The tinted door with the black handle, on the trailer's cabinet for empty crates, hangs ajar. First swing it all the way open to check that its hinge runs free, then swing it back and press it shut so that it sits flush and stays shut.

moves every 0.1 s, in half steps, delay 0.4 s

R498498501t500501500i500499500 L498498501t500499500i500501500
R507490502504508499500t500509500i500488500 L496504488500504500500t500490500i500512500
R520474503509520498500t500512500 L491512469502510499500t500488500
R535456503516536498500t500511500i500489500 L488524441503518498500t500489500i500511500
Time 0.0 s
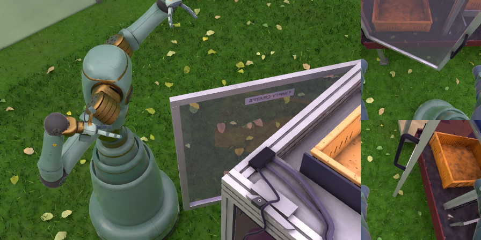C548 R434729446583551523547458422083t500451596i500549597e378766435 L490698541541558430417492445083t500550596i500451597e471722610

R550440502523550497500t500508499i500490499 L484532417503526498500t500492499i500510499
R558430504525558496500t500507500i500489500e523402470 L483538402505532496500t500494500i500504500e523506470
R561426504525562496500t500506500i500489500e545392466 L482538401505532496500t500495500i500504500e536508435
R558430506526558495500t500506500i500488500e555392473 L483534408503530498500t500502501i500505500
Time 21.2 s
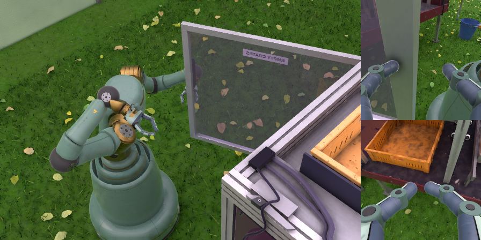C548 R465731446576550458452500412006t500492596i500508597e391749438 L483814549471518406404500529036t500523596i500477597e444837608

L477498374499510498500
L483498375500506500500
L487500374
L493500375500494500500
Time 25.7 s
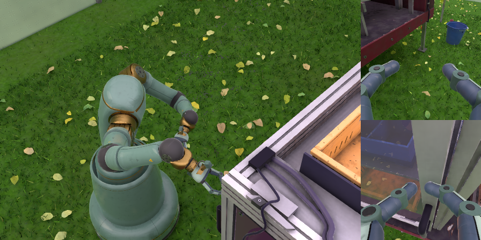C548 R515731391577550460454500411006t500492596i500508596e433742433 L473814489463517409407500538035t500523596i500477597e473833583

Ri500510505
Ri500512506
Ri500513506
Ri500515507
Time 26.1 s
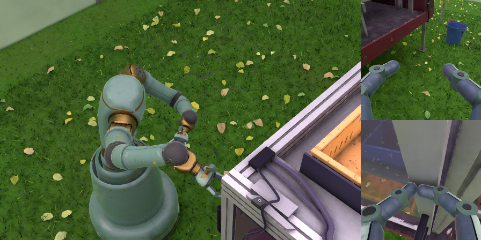C548 R516731389577550460454500411000t500491596i500501593e436742433 L473814489463517409408500538035t500523596i500477597e473833583

R504502499i500517507
Ri500518508 L500500500
R503502498i500519507
Ri500521507 L499500498
Ri500522507
Ri500524507
R492502503i500525507 Lt500512500i500488500
R472502516i500526507 Lt500522500i500476500
R442502529t500489500i500538501 Lt500522501i500475500
R417498546t500477500i500544491
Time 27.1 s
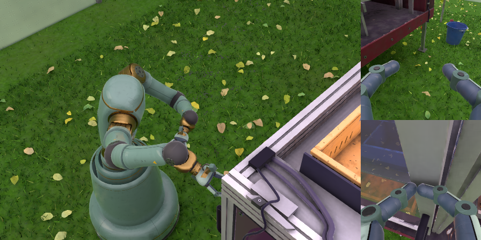C548 R516731390577550460454500411001t500491596i500503595e436742433 L473814489463517409407500538036t500524596i500477597e473833583

R413498554t500467500i500526494 L497498502t500508499
R425498550t500468500i500515497e434526490
R439498539t500479499i500502501e454520495
R455498530e468516497
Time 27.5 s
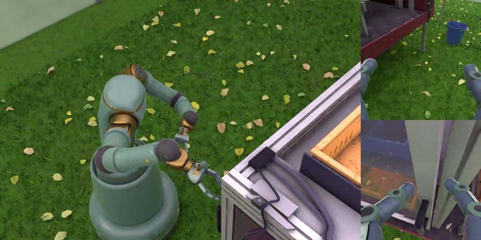C548 R506731395577550460454500411044t500482597i500537599e423745430 L473814489463517409408500538083t500546597i500453597e473833583

R472500519
hold
R495498504
hold
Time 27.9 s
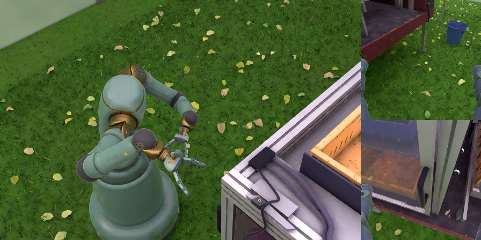C548 R493731403577550460454500411083t500451597i500551596e411750428 L473814489463517409407500538083t500550596i500451597e473833583

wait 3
L497496502
hold
L497498502
hold
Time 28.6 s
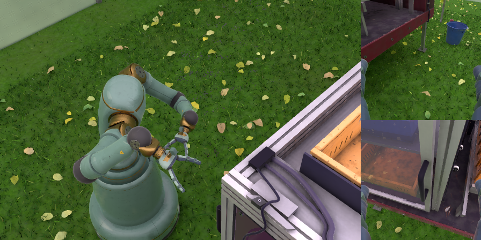C548 R491731404577550460454500411083t500450596i500550596e410751428 L473814489463517409407500538083t500550596i500451597e472833583

hold
hold
hold
hold
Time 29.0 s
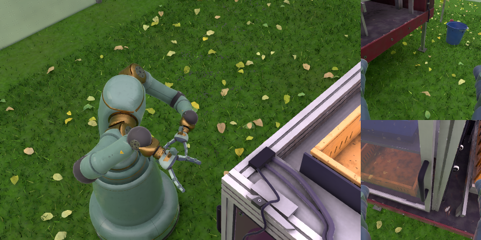C548 R491731404577550460454500411083t500450596i500550596e410751428 L473814489463517409407500538083t500550596i500451597e472833583

hold
hold
hold
hold
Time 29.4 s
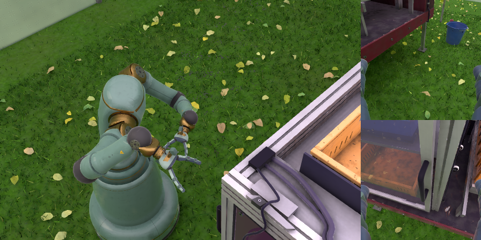C548 R491731404577550460454500411083t500450596i500550596e410751428 L473814489463517409407500538083t500550596i500451597e472833583

hold
hold
hold
hold
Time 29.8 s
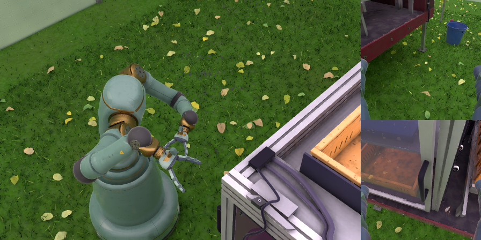C548 R491731404577550460454500411083t500450596i500550596e410751428 L473814489463517409407500538083t500550596i500451597e472833583

done
